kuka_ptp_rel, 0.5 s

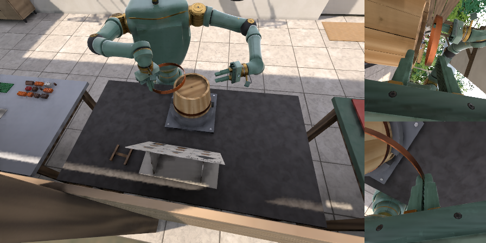R joints 114 15 -88 75 140 -122 67, 559 -64 277, 4 -3 -100, 58 -81 5, 1. L joints 84 69 -82 81 -34 85 -31, 525 285 265, 9 -99 -11, 1 -11 99, 36. Torso joints 269. Base. Camera 1195 76 943, -53 0 -85, 10 99 -6

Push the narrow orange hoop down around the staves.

R: PTP_REL {A1 2.30, A2 -23.07, A3 -4.93, A4 -28.24, A5 3.22, A6 -1.72, A7 7.91}
R: GRIP(0.0)
L: PTP_REL {A1 -0.01, A2 -0.09, A3 0.01, A4 0.19, A5 0.06, A6 -0.36, A7 0.19}
